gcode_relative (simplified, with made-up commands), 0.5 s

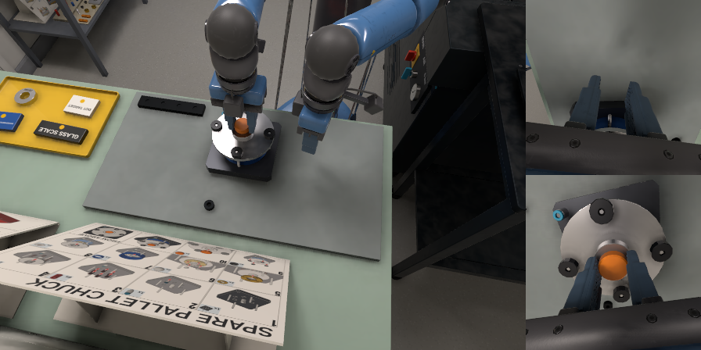R 481 -125 114, 0 0 -100, -9 100 0, 33. L 474 24 104, 1 0 -100, 100 -10 1, 32. Base. Camera 853 40 659, -44 -14 -89, -29 96 -1

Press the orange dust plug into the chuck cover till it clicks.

T1 G91 G1 X0.4 Y0.0 Z-8.9 A0.0 B0.0 C0.0 S20.6
